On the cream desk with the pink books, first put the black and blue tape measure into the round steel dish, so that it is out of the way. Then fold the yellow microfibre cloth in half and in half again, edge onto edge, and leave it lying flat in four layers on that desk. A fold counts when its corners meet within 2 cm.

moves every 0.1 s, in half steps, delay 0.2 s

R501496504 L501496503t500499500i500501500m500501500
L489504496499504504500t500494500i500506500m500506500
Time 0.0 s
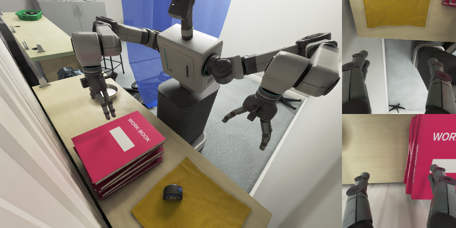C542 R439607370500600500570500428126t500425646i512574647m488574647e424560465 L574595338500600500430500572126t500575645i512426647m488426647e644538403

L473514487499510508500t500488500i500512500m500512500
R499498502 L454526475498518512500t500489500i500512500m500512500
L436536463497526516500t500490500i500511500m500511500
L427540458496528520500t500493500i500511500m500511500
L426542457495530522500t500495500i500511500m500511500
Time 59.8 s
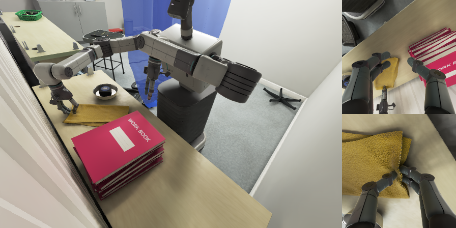C542 R379655407513599499401513493004t500488646i512508647m488509647e404597499 L484613406488597480516482403036t500527646i512474647m488474647e556554350

Ri500493499m500494500
R504500501m500494500
Rt500502499m500494499
Rt500513495i500489495m500491496
Rt500524488i500482490m500484491
Rt500531482i500476486m500478487
R503496503m500479487
R504482501
R508464502501500504500
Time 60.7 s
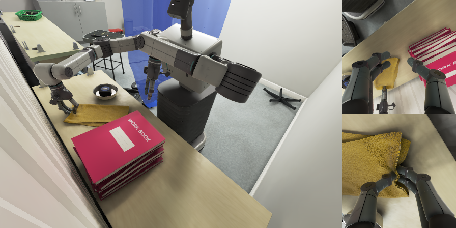C542 R379655407513599499401513493000t500487646i512502647m488503647e404597499 L484613406488597480516482403036t500527646i512474647m488474647e556554350

R515446500
R522436503500500506500
R528426503502500507500
R532422504502500507500
R531426502502500507500
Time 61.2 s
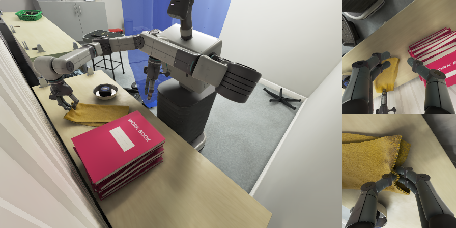C542 R382644407509600499401509493000t500488645i512501646m488503646e403593501 L484613406488597480516482403036t500527646i512474647m488474647e556554350

R525440502e501474492
R516464501501500503500
hold
hold
hold
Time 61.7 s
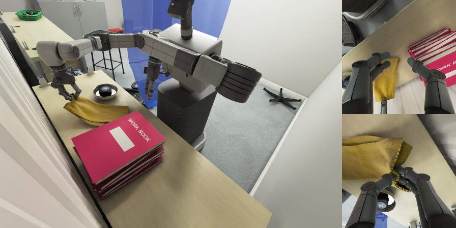C542 R388630407505600500400505493000t500488645i512501646m488503646e402588501 L484613406488597480516482403036t500527646i512474647m488474647e556554350

hold
hold
hold
hold
hold
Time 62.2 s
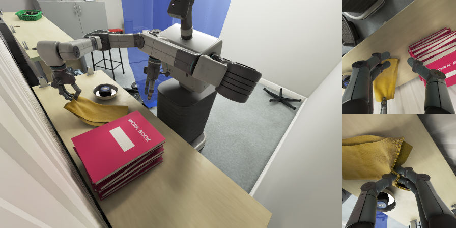C542 R387630407505600500400505494000t500488645i512501646m488503646e402588501 L484613406488597480516482403036t500527646i512474647m488474647e556554350

hold
hold
hold
hold
hold
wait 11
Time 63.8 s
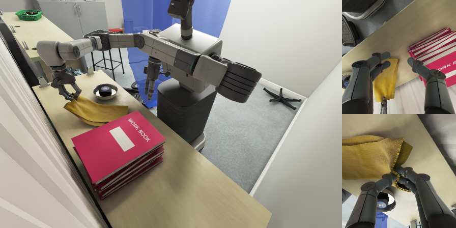C542 R387630407505600500400505494000t500488645i512501646m488503646e402588501 L484613406488597480516482403036t500527646i512474647m488474647e556554350

hold
hold
hold
hold
hold
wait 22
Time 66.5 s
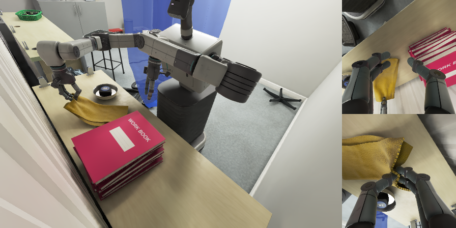C542 R387630407505600500400505494000t500488645i512501646m488503646e402588501 L484613406488597480516482403036t500527646i512474647m488474647e556554350

hold
hold
hold
hold
hold
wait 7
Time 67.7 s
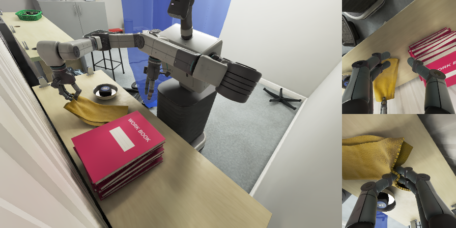C542 R387630407505600500400505494000t500488645i512501646m488503646e402588501 L484613406488597480516482403036t500527646i512474647m488474647e556554350

hold
hold
hold
hold
hold
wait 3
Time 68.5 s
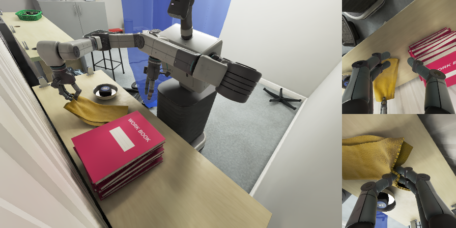C542 R387630407505600500400505494000t500488645i512501646m488503646e402588501 L484613406488597480516482403036t500527646i512474647m488474647e556554350

hold
hold
hold
hold
hold
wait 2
